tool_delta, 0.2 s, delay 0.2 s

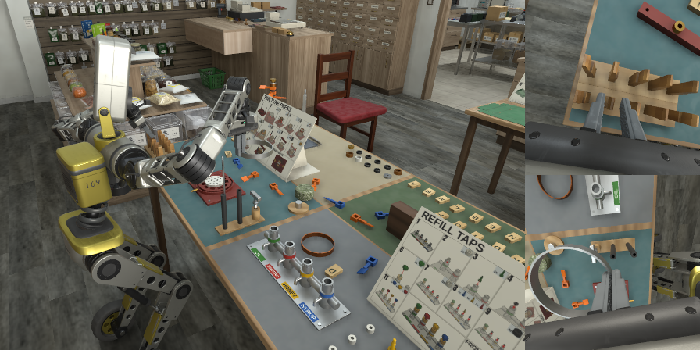R -72 519 1105, 0 100 0, -79 0 -62, 3. L -543 711 1710, 40 88 24, 51 0 -86, 23. Base. Camera 817, 0 48 88, 100 0 0

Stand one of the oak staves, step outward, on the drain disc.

R500500500500500500498 L492500515
